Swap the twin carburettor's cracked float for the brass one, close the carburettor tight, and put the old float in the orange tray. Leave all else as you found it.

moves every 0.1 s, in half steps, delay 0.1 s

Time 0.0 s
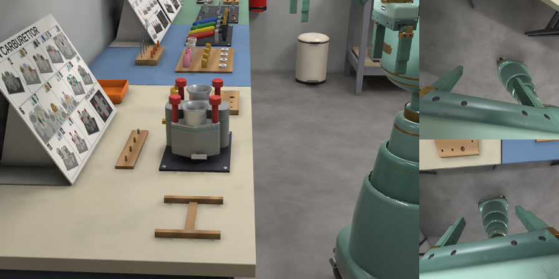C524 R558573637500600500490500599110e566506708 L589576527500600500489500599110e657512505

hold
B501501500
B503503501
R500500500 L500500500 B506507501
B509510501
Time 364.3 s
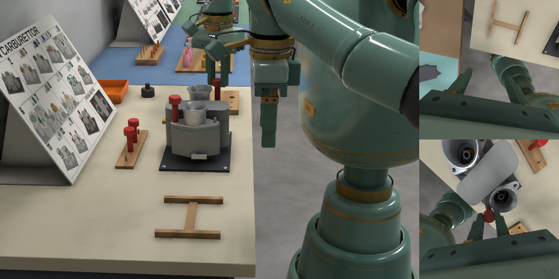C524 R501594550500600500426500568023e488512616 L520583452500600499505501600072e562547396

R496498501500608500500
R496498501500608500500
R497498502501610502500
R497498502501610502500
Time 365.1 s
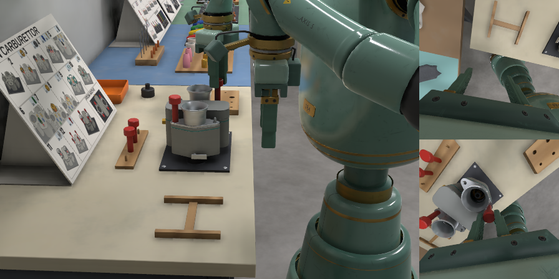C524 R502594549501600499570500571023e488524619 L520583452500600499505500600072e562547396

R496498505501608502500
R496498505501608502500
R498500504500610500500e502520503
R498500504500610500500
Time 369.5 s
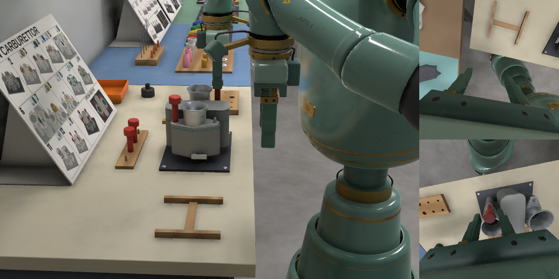C524 R501595549500600500529500404036e489538621 L520583452500600499505501600072e562547396

R500498500500394500500
R500500500500394500500
R500500500500394500500
R501498502500394500500
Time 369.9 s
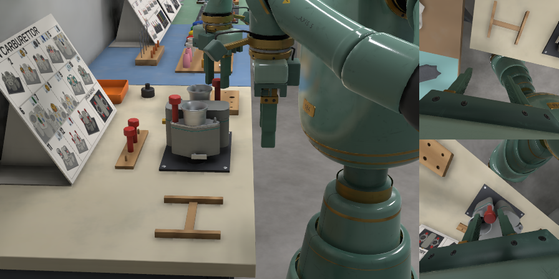C524 R501595550500600500584500446036e488532620 L520583452500600499505501600072e562547396

R501498502500394500500
R500498500500394500500
R500500500499394498500
R500500500500394500500
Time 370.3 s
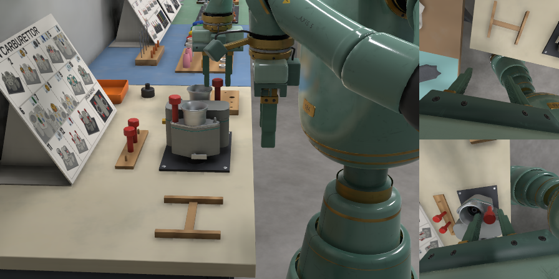C524 R501595550500600500597500523036e488526620 L520583452500600499505501600072e562547396

R501500502500394500500
R503498500500394500500
R502498499500394500500
R500498500500394500500
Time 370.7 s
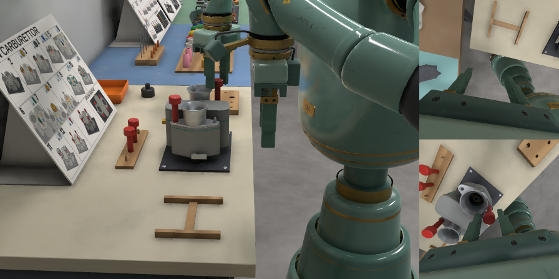C524 R501595550500600500551500586036e488520618 L520583452500600499505501600072e562547396

R500500500502394499500
R500500500500394500500
R500498500500394500500
R503498500500394500500
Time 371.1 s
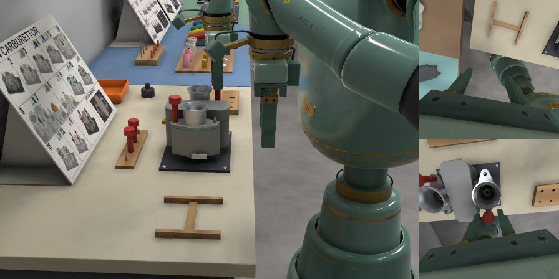C524 R501595550500600500464500593036e488515616 L520583452500600499505501600072e562547396

R503498500500394500500
R501500502500398500500
R500500500500416500500
R500498500500440500500
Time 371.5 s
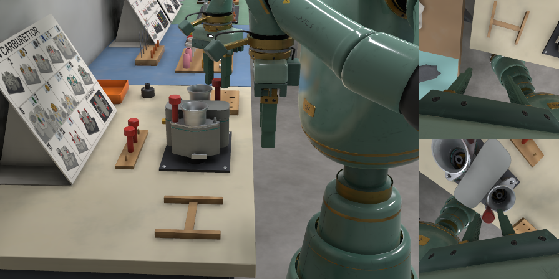C524 R501595550500600500411500545036e488510614 L520583452500600499505501600072e562547396

R500498500500468500500
hold
hold
R501498502501500502493
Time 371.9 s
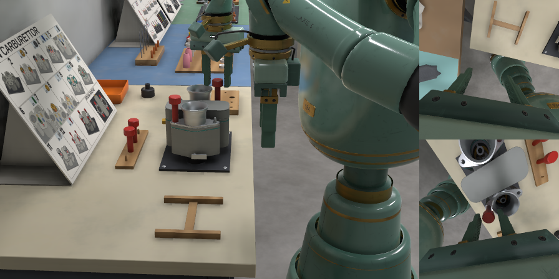C524 R501595550500600500405500531036e488509614 L520583452500600499505501600072e562547396

hold
hold
R500500500500500500493
hold
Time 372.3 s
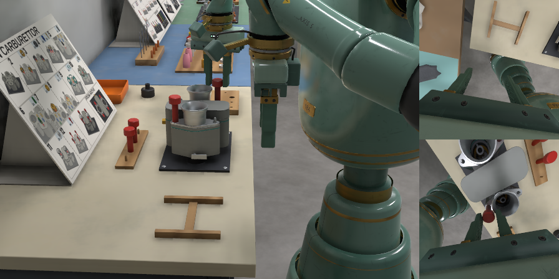C524 R501594550500600501405500531024e488509614 L520583452500600499505501600072e562547396

R500500500500500500493
hold
hold
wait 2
R498500501500524500500
